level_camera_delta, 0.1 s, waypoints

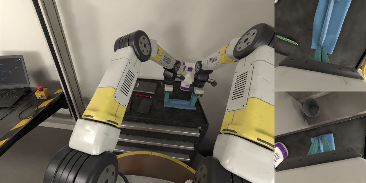R 368 549 701, 1 100 8, -16 8 -98, 18. L 197 549 730, 1 100 8, -16 8 -98, 2. Camera 572, 0 55 84, 100 0 0

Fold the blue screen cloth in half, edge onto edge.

R500500500499500499500 L500500500499500500516
